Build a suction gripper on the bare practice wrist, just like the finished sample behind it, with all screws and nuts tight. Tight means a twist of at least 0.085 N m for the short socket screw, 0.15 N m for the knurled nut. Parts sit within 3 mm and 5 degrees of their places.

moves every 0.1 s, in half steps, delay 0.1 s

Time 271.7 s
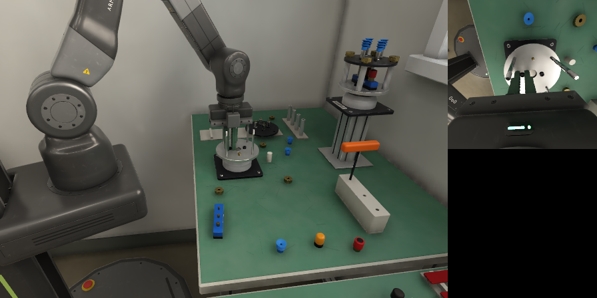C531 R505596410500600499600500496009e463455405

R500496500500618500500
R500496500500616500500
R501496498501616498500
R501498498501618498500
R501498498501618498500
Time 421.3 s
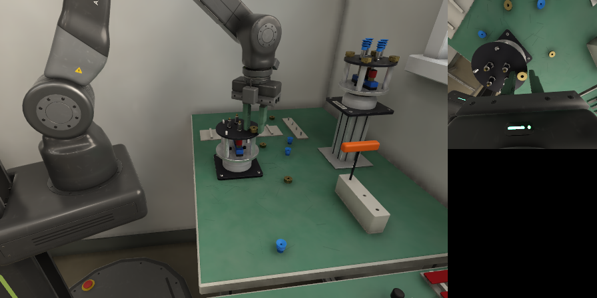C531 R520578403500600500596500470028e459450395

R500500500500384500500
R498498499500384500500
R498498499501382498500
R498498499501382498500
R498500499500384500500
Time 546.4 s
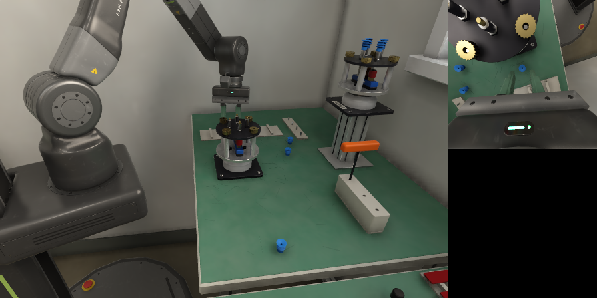C531 R505598437497599484401500514031e463463425

R498532495
R500514496
R501506498
hold
hold
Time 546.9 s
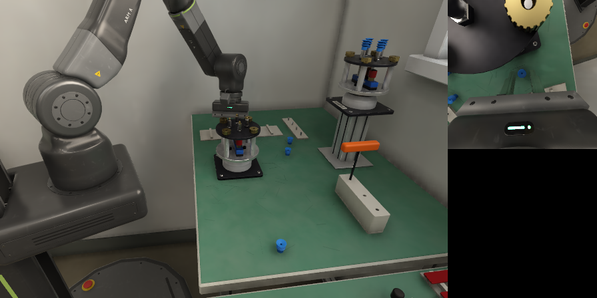C531 R505605436498599484401500514031e466466428

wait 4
R498506499
R498514499
R499518497
R501518498500500500469
R501512498
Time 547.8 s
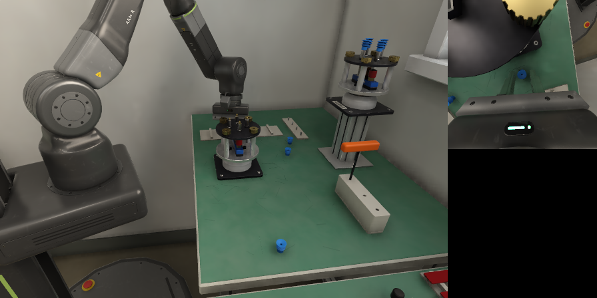C531 R506608436498599484401500514031e468468430

R498504499
R498500499
hold
hold
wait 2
R499492497
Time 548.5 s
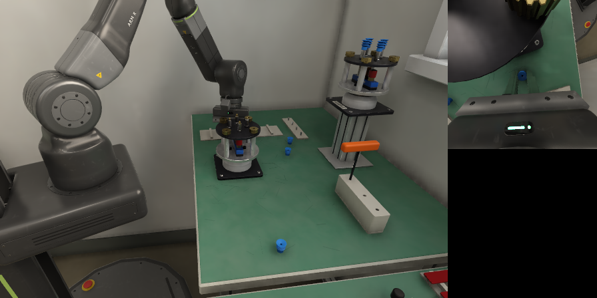C531 R506609437498599484401500514017e468469430

R501478498
R500454496
R500434496
R500414494
R502402488500498500500
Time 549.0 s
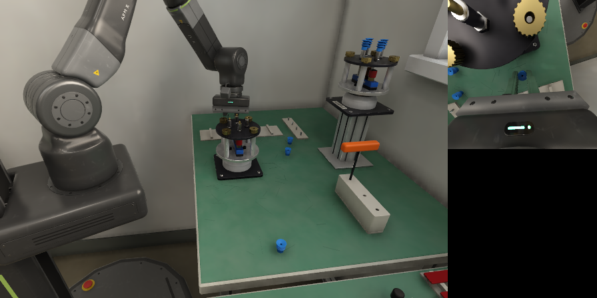C531 R506595436498599485401500514017e461460422

R502394479500494500500
R499394468499490502500
R501396458499484502500
R507406449500480500500
R510434440500478500500
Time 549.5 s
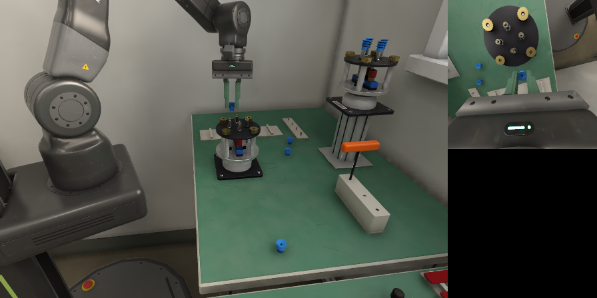C531 R507567427500599485400500502017e446448404

R511468438498476499500
R509504454498484499500
R507524477500492500500
R503524493
R498514499
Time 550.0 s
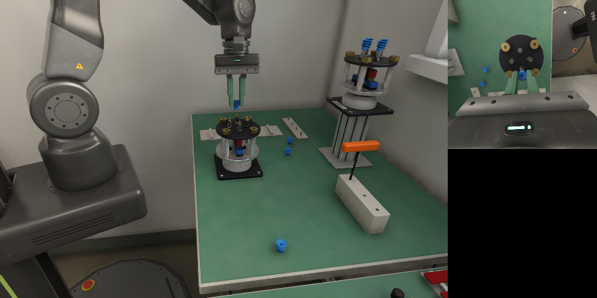C531 R509567417501599485401500489017e445447399

R498506499
R498502499
hold
R498500499
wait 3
R500502500499500497500
R501506498498500493500
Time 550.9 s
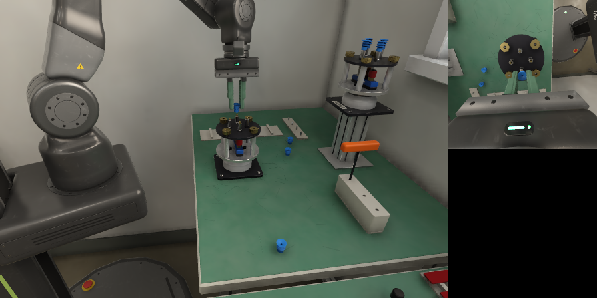C531 R509568417502599485401500489017e446447400

R501506498
R501504498
R498504499
R498502499
R498502499
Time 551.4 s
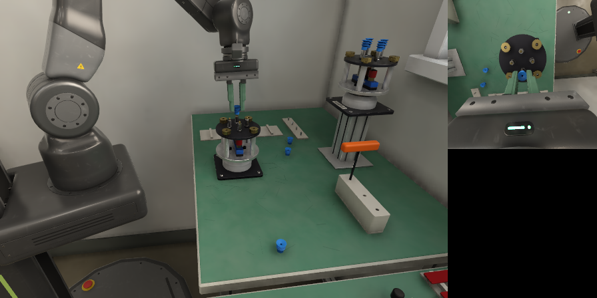C531 R510569417505599484401503489017e446447401

R499504497
R499506497
R498506499
R498506499
hold
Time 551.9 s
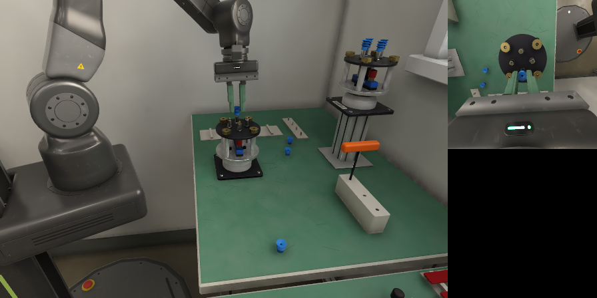C531 R510570417505599484401503489017e447447401

hold
R498506499
R498508499
R499510497
R499512497
hold
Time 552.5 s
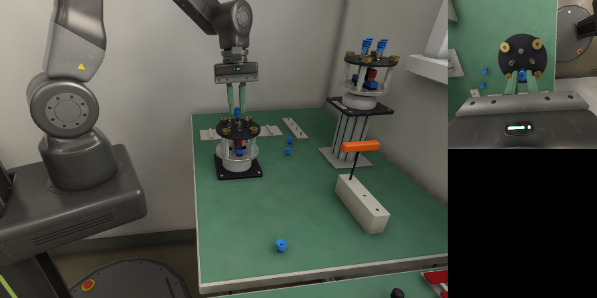C531 R510571417505599484401503489017e447448401

hold
R499506497
R499502497
R499498497
R499496497
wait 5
R499498497500500500514
R499498497500500500508
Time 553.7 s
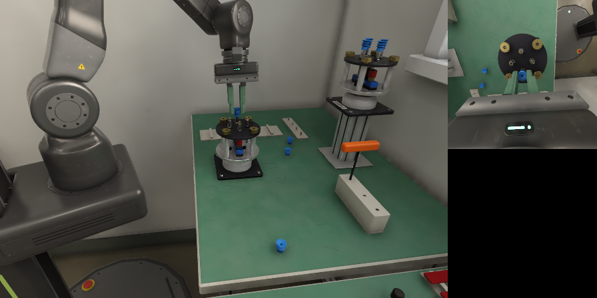C531 R510571417504599485401503489017e447447401

hold
hold
hold
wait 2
R498486499
R500470500
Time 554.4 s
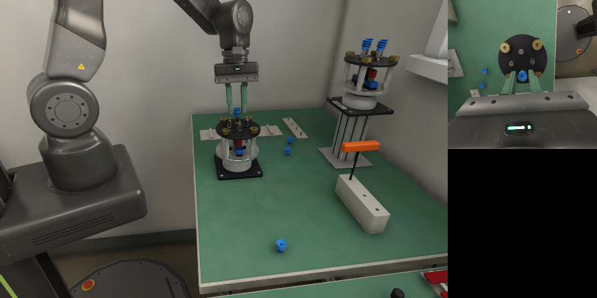C531 R510571416504599485401502489025e447447401

R516454504502500501500
R537452510504500501506
R571492516507500503500
R598540522510500502500
R607570523512500502500
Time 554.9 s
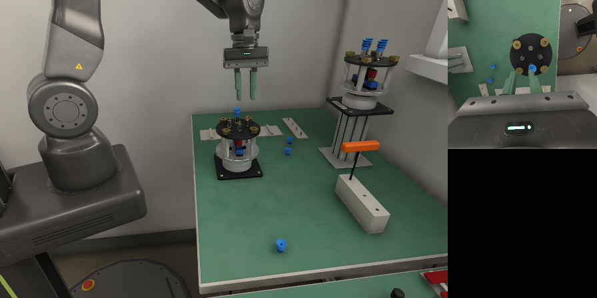C531 R521564419503599489401502489028e455450402

R599578521512500502500
R592586518510500502500
R583594517508500501500
R563600513508500501500
R543596510506500500500
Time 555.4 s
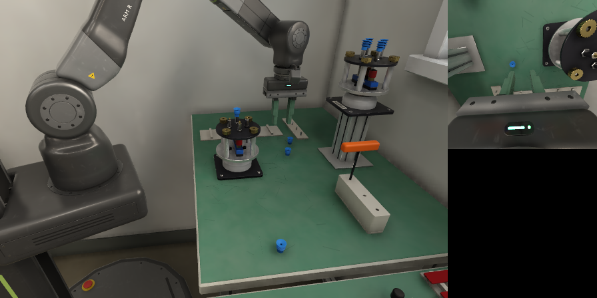C531 R547588425500600498401499490031e482469411

R523576507
R507556505
R499530502
R500512500
R500504500
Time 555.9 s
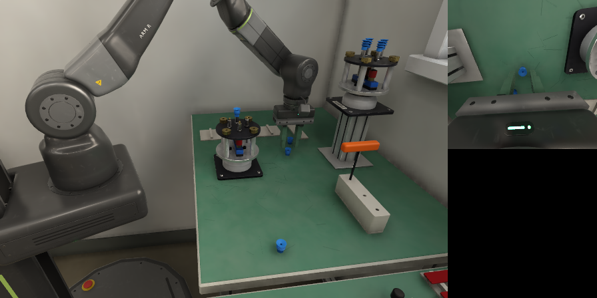C531 R551604426499600500401499490031e490478414

hold
R498500499
hold
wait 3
R496506500
R496514500
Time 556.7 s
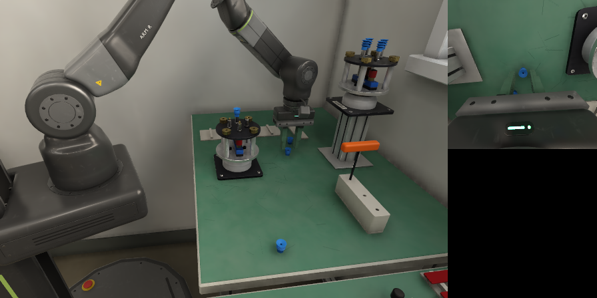C531 R552605426500600500401500490031e490478415

R496518499
R497518497500500500469
R496512499
R497506501
hold
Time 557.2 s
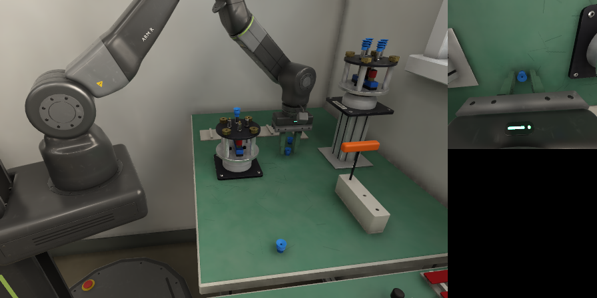C531 R551609426500600500401499490031e492480415

hold
hold
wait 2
R499488497
R495476496
R486456492
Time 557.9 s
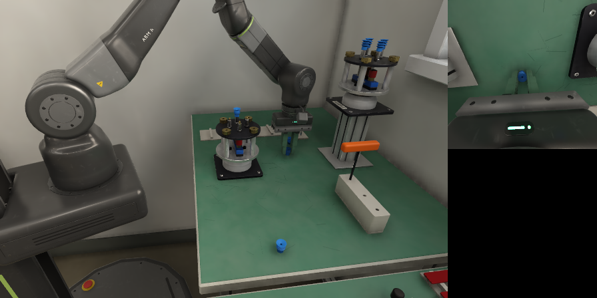C531 R551608426500600500401500490017e491479415

R476440489
R465422485
R454412480
R442406478
R432408476
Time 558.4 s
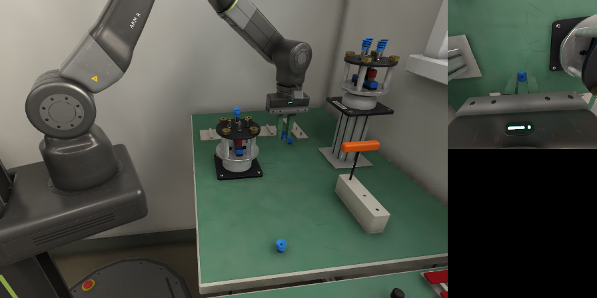C531 R542589422500600500401500490017e475463408

R428414475
R429422473
R428434470
R429450469
R442478473
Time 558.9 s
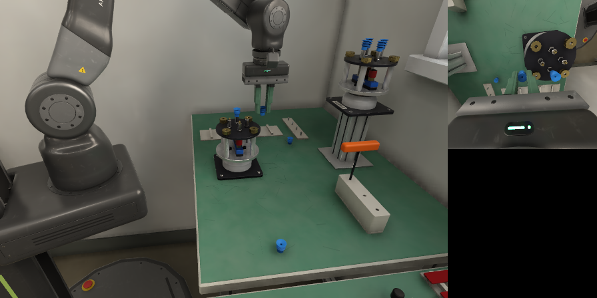C531 R523568415500600500401500490017e452448397

R460500482
R480510490
R493508495
R498506499
R498504499
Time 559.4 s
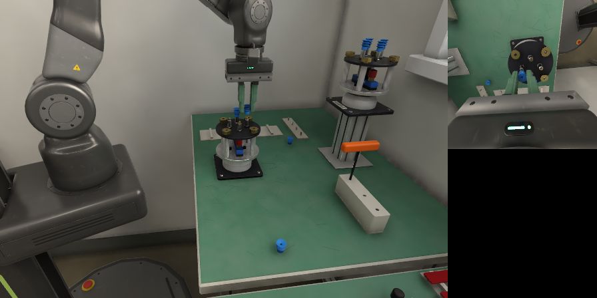C531 R516568411500600500401500490017e449447395

hold
hold
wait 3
R500504500500500504500
R500508500498500510500
R501508498499500508500
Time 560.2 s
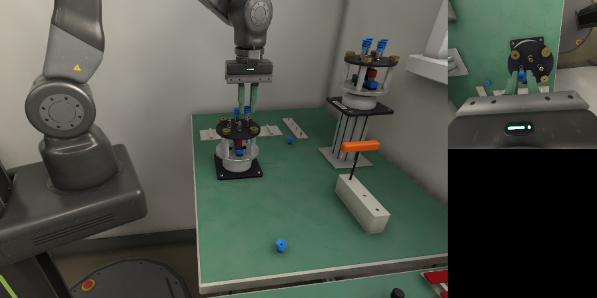C531 R516569411497600500401497490017e452448396

hold
R498502499
hold
R501502498
R501504498
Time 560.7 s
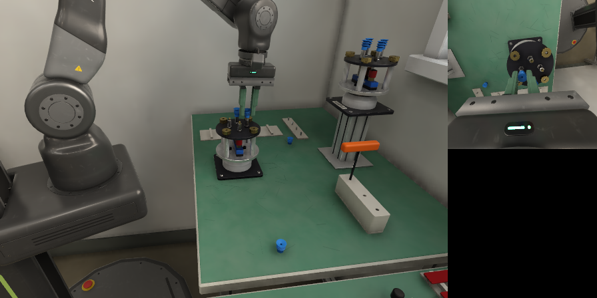C531 R516570411495600499401494489017e453449397

R501506498
R501506498
hold
hold
R500506500
R500508500
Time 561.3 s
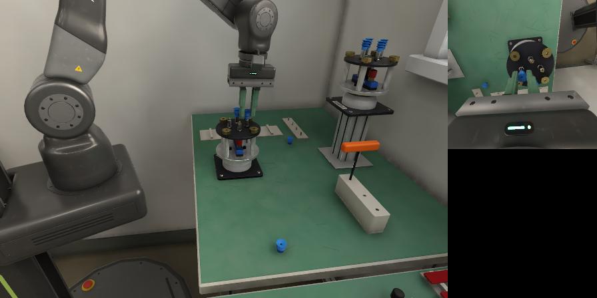C531 R516571411494600500401494489017e454449397

R500510500
R500512500
hold
hold
R500504500
R498500499
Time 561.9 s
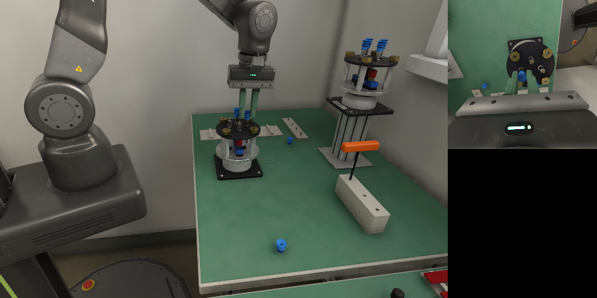C531 R516572411495600499401495490017e454449397

R497498501
R497496501
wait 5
R497498501500500500515
R499498502500500500508
hold
hold
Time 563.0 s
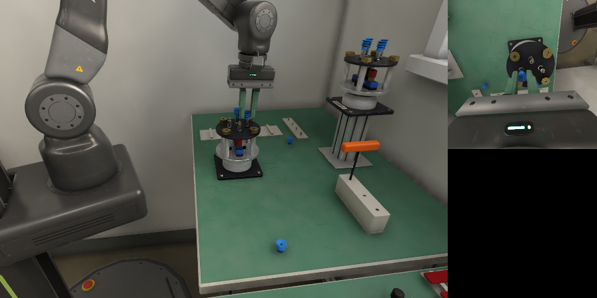C531 R516572411495600499401494490017e454449397

hold
hold
hold
R499490497
R500476500
R508460507
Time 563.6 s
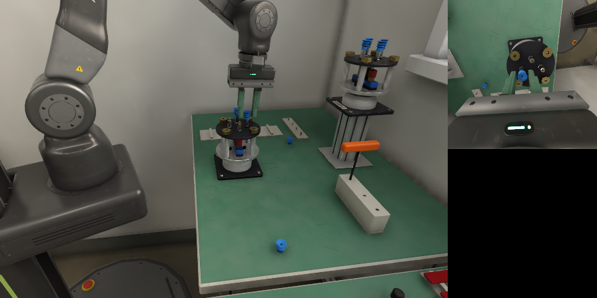C531 R516570412495600499401495490025e453448397

R523454519501500498506
R551482541
R577518561501500498500
R587544569
R581554569501500496500
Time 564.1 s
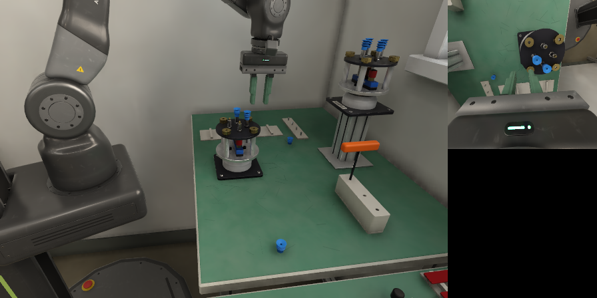C531 R530567422496600499401496490031e463454404

R575562563
R572568559501500496500
R569576556501500496500
R559582552501500496500
R546586543501500496500
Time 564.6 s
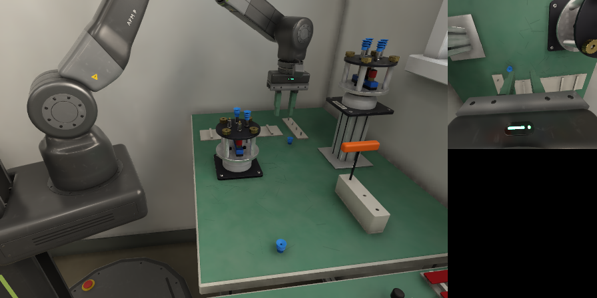C531 R550586439498600500401498489031e483472418

R535584531
R522568515
R511548504
R503526499
R499512497501500498500
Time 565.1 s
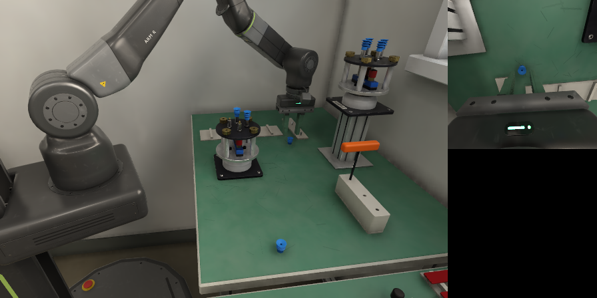C531 R557604445499600500401499489031e491484423

hold
hold
R499500497
hold
hold
hold
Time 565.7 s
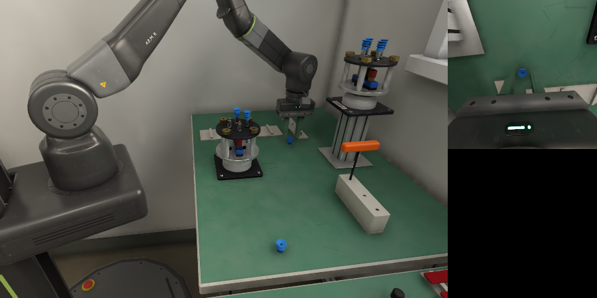C531 R557605444500600500401500489031e491484423

hold
R498506499
R498512499
R500518500
R499518502500500500469
R500512500
hold
